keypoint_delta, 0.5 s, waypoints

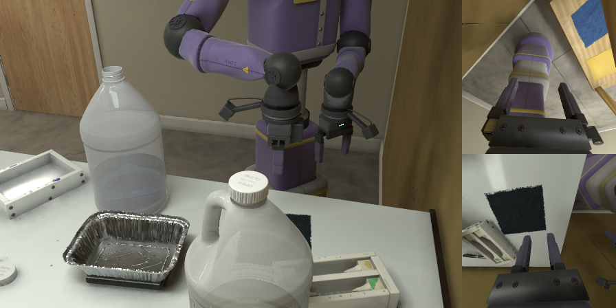R 79 437 713, 0 100 0, 14 0 99, 26. L 229 540 922, 0 100 0, -88 0 -48, 68. Camera 1428, -1 50 86, 100 2 0

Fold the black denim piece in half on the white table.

R500545500 L500545500500500500500500500
